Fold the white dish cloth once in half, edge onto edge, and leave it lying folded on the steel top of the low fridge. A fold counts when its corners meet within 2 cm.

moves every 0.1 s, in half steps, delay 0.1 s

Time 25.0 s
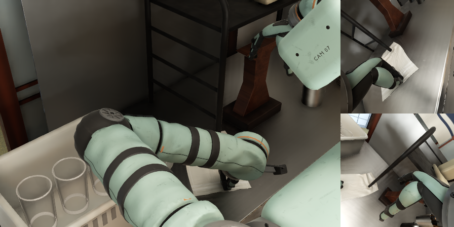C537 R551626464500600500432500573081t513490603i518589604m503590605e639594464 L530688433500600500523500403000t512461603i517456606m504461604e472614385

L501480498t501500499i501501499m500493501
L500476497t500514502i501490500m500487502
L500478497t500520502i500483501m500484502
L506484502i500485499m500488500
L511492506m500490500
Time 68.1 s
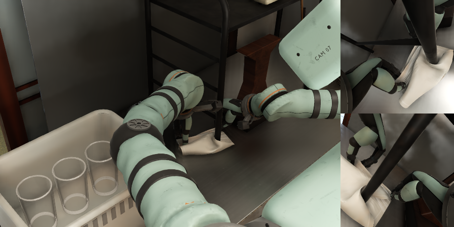C537 R529688489470595512445472579000t513536604i515544606m505538554e629653462 L505687472506597478522477405015t513474604i518448605m503447605e484624391

L494502491i500496501m500498501
L496502495499500502500
hold
Lm500498501
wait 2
R500490497 Li501496501
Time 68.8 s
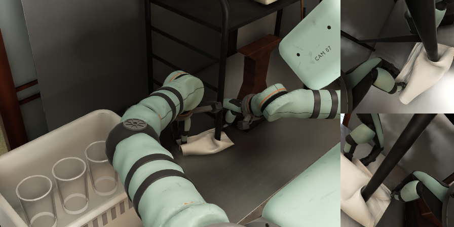C537 R529688489470595512445472579000t513536604i515544606m505538554e629653462 L504687472506597478524477406015t513474604i518447605m504446605e482623390

R500484500 Li501496502
R498484503500498500500 Li501495502
R494484508499496502500
R492490511498494503500 Li500495501
R490494513498492503500
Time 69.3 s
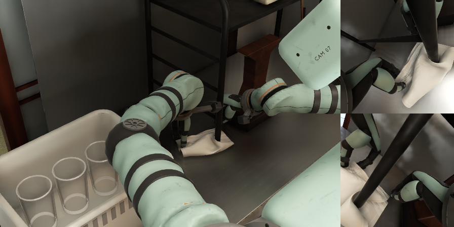C537 R527685491469594510443472577000t513535604i515543606m505538554e629651463 L504687472506597478524477406015t513474604i518447606m504446606e482623390

R492496511499494502500t500503499i500495498m500499501 Li500494501m499499501
R493498510499496502500m500499502
R496496505499496502500t500503499
Rm500500502 Li500494501
Rt500503499i501496499
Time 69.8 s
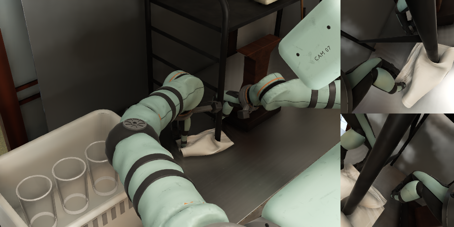C537 R526684493467594508440473575000t512535604i514543605m505537556e629649464 L504687472506597478524477406015t513474604i518447606m503446606e482623390

hold
L499502494i500494501
Lm501499500
R498500499t501503498
hold
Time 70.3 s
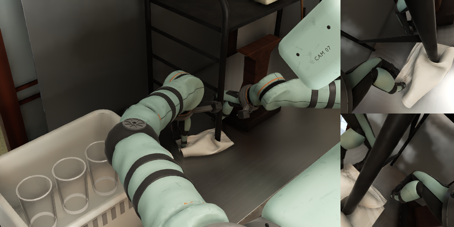C537 R526685493467594508440473575000t512534604i514543606m505537557e629649464 L504687471506597478524477406016t513474604i518446605m504446606e482623390

R500498497
hold
Rt500503499
hold
L500496497500500500500i501495501
L500494497502500501500
Ri501497499 L499492494503500502500i501497500
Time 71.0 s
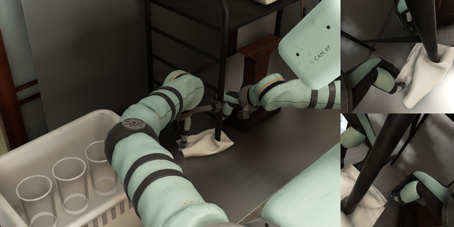C537 R526685493467594508440473575000t512534604i514543605m505537557e629649464 L504687472506597478524478405017t513474604i518443606m504446606e482623390

L499488494508498503500i500499500m500501500
Rt500503499 L500482493515498504500i500502500
L502480491521498506500i499504500
L500484493519498505500i499504499
hold
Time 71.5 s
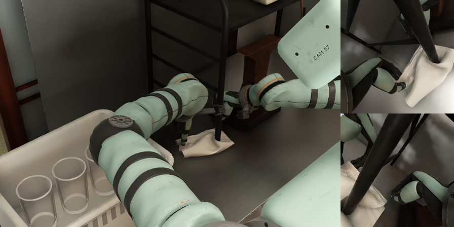C537 R526685493467594508440473575000t512534604i515543605m505537557e629649464 L504683471502600492526492404016t513475604i518445606m504446606e476619387

hold
hold
hold
L502496501512496501500t500507500i500494500m500493499
L502494504522492501500t500511500i500490500m500490499
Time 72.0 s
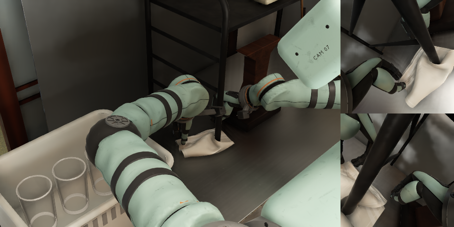C537 R526685494467594508440473575000t512534604i515543605m505537557e629649464 L504683472501600497527496404017t513475604i517445605m504446605e475619387

L501498506523492503500m500491500
L501502506522494501500
L503506500513496500500
L502510494
L503510492
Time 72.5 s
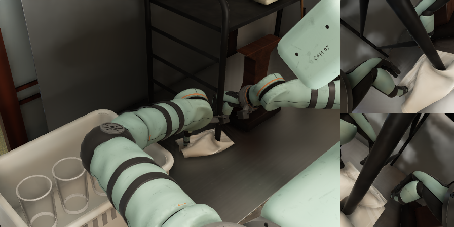C537 R526685493467594508440473575000t512534604i515543605m505537557e629649464 L504685473500599511532510406036t513485604i517436605m504437605e473622385

L502510494
L499506494
L500502497
L500500497
hold
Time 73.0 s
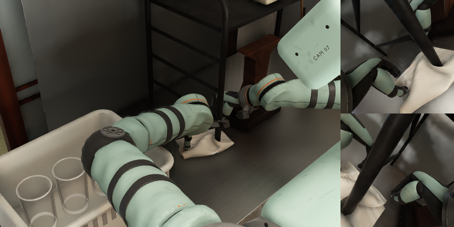C537 R526685493467594508440473575000t512534604i515543605m505537557e629649464 L504687473500599511532510406036t513485604i517436605m504437605e474623385

Lt500500501
hold
L500496497t500498501i500502500m500503500
L500490497t500492500i500508500m500509500
L500484497499498502500t500496500i500505501m500503500
L498482496t500493499i500503500m500502500
L498484496497498500500t500498500i500502500m500502500
